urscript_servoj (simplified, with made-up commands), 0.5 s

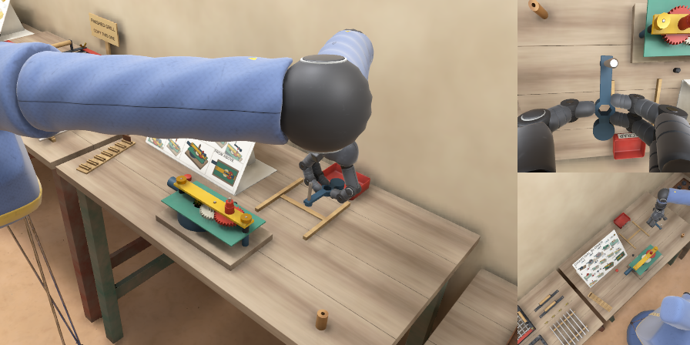R joints 107 61 -115 103 -76 8 39, 723 -458 173, 0 7 -100, -5 100 7, 21, tips 0 -24 158, 15 19 160, -15 20 160. Torso joints 758. Base. Camera -59 -1086 889, 55 62 -56, 76 -65 4
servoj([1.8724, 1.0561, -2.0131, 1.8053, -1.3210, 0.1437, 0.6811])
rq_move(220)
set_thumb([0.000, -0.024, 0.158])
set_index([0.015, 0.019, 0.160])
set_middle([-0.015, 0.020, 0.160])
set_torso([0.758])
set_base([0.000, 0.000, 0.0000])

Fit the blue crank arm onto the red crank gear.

servoj([1.8840, 1.0948, -2.0050, 1.9805, -1.3088, 0.0900, 1.1901])
rq_move(245)
set_thumb([0.000, -0.011, 0.152])
set_index([0.015, 0.008, 0.155])
set_middle([-0.015, 0.008, 0.154])
set_torso([0.761])
set_base([0.000, 0.000, 0.0002])
